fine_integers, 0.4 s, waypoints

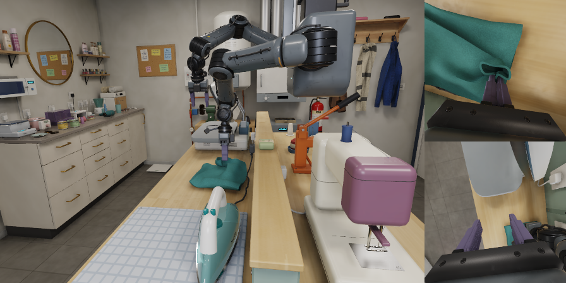R 505 -222 304, 0 -26 -97, -100 0 0, 60. L 368 -91 57, 0 21 -98, 0 -98 -21, 5. Base. Camera 210 1111 452, 17 -95 -25, -99 -17 -3
50542,-22244,30430,20830,-20852,2760,6041,36761,-9134,5681,-29332,-1,64,512,0,0,0

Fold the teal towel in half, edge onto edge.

50541,-22282,30442,20808,-20837,2832,6041,38315,-9374,4735,-29282,7,-40,0,0,53,1
